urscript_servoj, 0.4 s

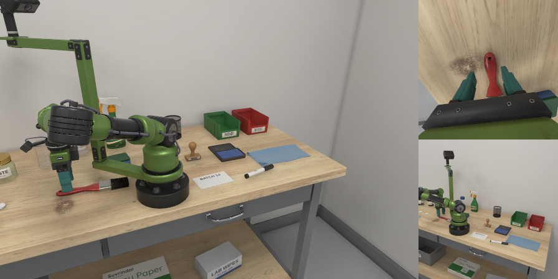R joints -3 -68 89 133 46 91 71, -125 268 46, 0 0 -100, 72 70 0, 57. Camera -656 -421 521, 85 34 -40, 37 -93 1
servoj([-0.0535, -1.1913, 1.5574, 2.3150, 0.8092, 1.5840, 1.2431])
rq_move(102)

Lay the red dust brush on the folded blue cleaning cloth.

servoj([-0.0183, -1.1841, 1.6183, 2.3123, 0.8638, 1.5130, 1.2892])
